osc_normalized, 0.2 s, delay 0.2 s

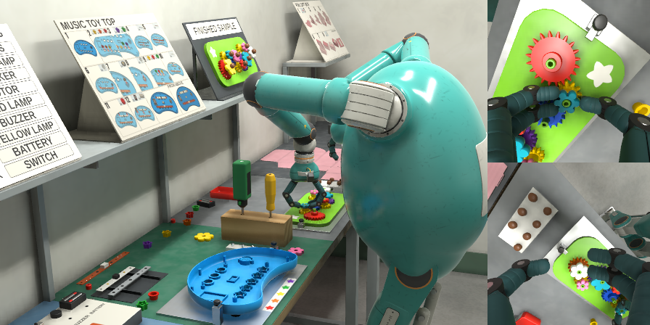R 282 -359 122, 0 0 -100, -77 64 0, 43, tips 0 -31 130, 12 29 131, -12 30 131. L 313 -107 37, 0 0 -100, 84 54 0, 23, tips 0 21 129, 12 -18 131, -12 -19 131. Base. Camera -385 1658 677, 44 -86 -25, -89 -45 -3

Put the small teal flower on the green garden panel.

[0.000, 0.000, 0.000, 0.000, 0.000, 0.000, 0.31, 0.000, 0.000, 0.000, 0.000, 0.000, 0.000, 0.000, 0.000, 0.000, 0.046, 0.019, 0.078, 0.001, 0.000, -0.021, 0.30, 0.000, 0.052, 0.010, 0.000, -0.063, 0.013, 0.000, -0.072, 0.011, 0.000, 0.000, 0.000]
